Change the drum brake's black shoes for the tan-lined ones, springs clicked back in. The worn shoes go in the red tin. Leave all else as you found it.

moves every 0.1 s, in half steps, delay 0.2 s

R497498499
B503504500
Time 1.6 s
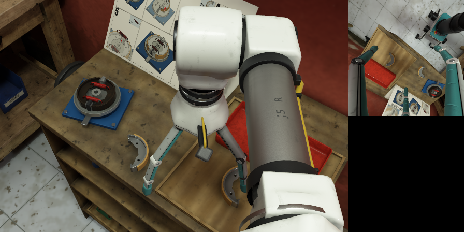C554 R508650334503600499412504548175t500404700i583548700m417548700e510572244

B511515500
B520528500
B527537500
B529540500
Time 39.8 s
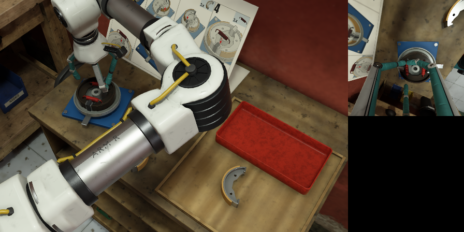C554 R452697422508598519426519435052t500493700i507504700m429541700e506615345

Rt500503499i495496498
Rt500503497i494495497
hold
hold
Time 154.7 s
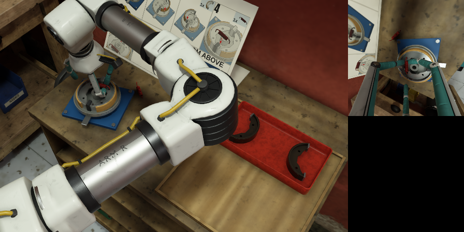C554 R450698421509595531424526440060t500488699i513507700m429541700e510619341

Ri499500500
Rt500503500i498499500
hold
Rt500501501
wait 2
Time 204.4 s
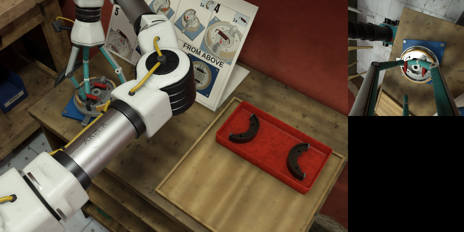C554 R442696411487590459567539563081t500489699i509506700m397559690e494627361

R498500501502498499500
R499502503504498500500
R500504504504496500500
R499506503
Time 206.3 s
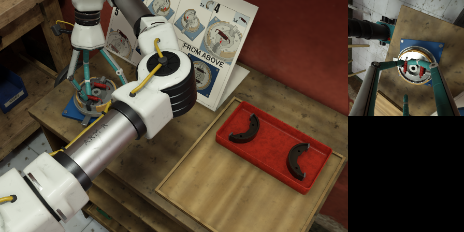C554 R442698412488592462566536566081t500488699i509506700m397559690e494628361

hold
Rt500496500i506504499
Rt500494500i505503499
Rt500493500i505503498
Rt500497500i505502500
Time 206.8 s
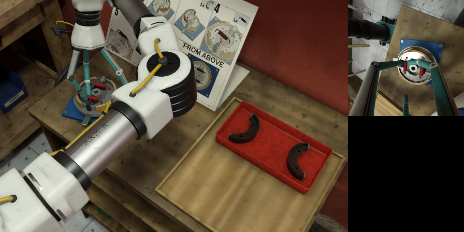C554 R442698412488592462566536566082t500488699i509506699m397559690e494628361

Rt500501500i502501501
Rt500503500i501500502
hold
hold
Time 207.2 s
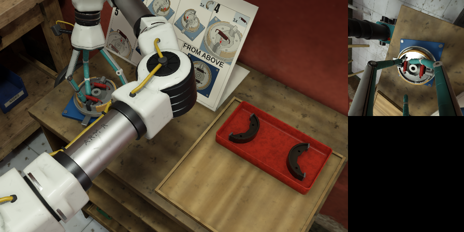C554 R442698412488592462566536566090t500482699i516510698m397559690e494628361

hold
R497482499
R498470496
R501464493497504499500
R505470484495508498500
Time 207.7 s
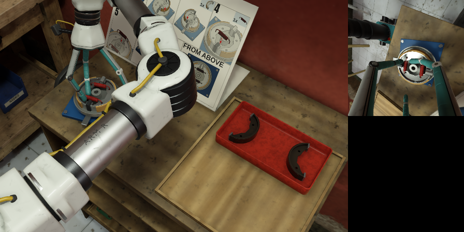C554 R442697412488592462566536566088t500484699i515509700m397559690e494628361

R511482478492512498500
R513492474490514499500
R509502479493512499500
R506508485i500499500
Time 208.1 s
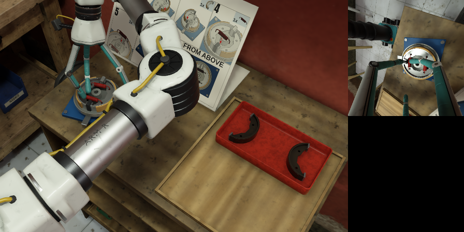C554 R444693410487591460569537562088t500484699i515509700m397559690e495626360

R502510492497504499500
R498508496
R497506499
Ri501502500
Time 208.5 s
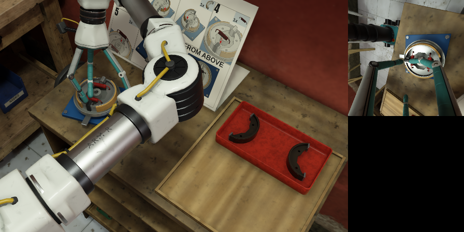C554 R445694407485589458572539558088t500484699i515508699m397559690e497627358

Ri502504501
Ri504506502
Ri506508503
Ri506509503
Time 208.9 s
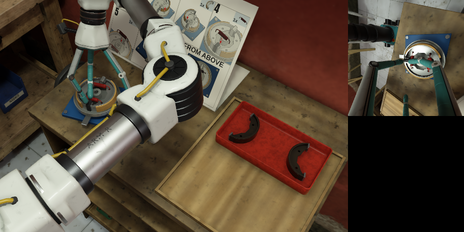C554 R445695407485589458572539557086t500484699i514507698m397559690e497628358

Ri507509503
Ri507510503
R500494500t500473500i526515500m562465511
R500480500t500469500i535520499m557467511
R498464501i539522498m546474505e497472499
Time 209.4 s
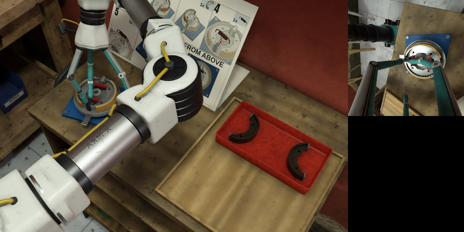C554 R445694407485589457572539557087t500484699i514508699m397559690e497628358

R497446499i518511499m514492498e496454497
R500430488505504497500t500498500i498499500e506438483
R507416471513512491500i490495502e525432459
R514418456522518486500i491495501e545436432
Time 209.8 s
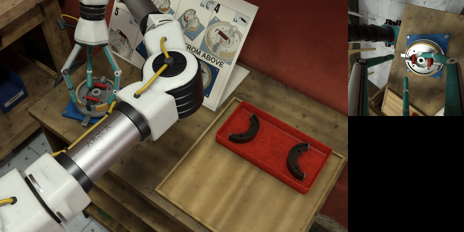C554 R445690407485589457572539557091t500454699i551529698m456525701e497624358

R519426444527524483500i495497501e554440416
R523438437532526483500
R524446436532528483500
R523450437531528485500
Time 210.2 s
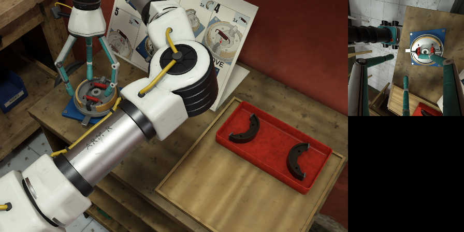C554 R447677402488594468579528554082t500453699i542524699m459524700e503612349

R521454438529528486500
R517460447526524490500
R514468458520518491500
R506478474513512495500
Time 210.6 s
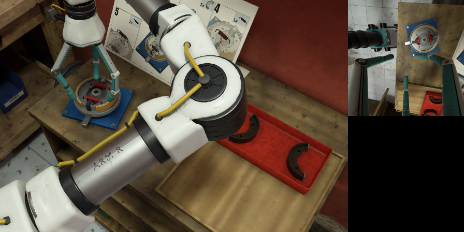C554 R452669393494599488589511544081t500453699i541523700m459524700e511605333

R501488486
hold
hold
hold
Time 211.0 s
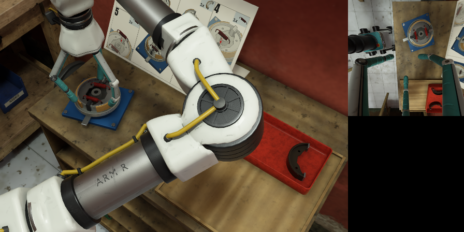C554 R454665388497600498593504537081t500453699i541523700m459524700e514603324

hold
hold
hold
hold
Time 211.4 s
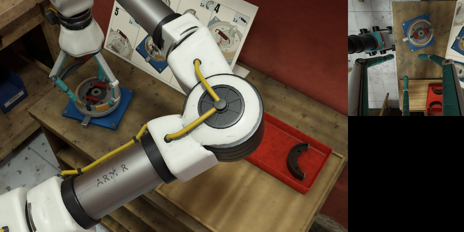C554 R454665388497600498593504537081t500453699i541523700m459524700e514603324

hold
hold
hold
hold
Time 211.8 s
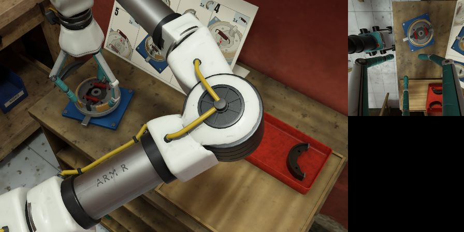C554 R454665388497600498593504537081t500453699i541523700m459524700e514603324

done
